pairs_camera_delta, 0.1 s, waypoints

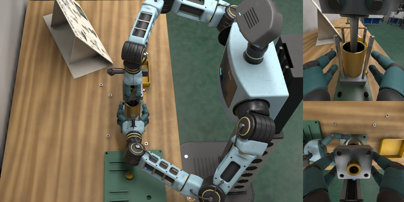R -71 -43 1501, -5 54 84, -5 -84 53, 69, tips 19 -42 131, 19 43 131, -19 43 131, -19 -42 131. L -75 38 1575, -6 -69 72, 100 -3 6, 76, tips 19 46 131, 19 -46 132, -19 -46 132, -19 46 131. Base. Camera 1447, 5 -54 -84

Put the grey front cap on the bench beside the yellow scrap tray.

R: position x=+60 y=-59 z=+13 rotation rx=+0.1 ry=+0.1 rz=+0.0 grip=-15 thumb thumb_x=+0 thumb_y=+31 thumb_z=-6 index index_x=+0 index_y=-47 index_z=-13 middle middle_x=+0 middle_y=-47 middle_z=-13 ring ring_x=+0 ring_y=+47 ring_z=-14 | L: position x=-1 y=-17 z=+11 rotation rx=-0.3 ry=-0.5 rz=+0.3 grip=+1 thumb thumb_x=+0 thumb_y=+0 thumb_z=+0 index index_x=+0 index_y=+0 index_z=+0 middle middle_x=+0 middle_y=+0 middle_z=+0 ring ring_x=+0 ring_y=+0 ring_z=+0 | base forward=+0 left=+0 turn_left=+0.0
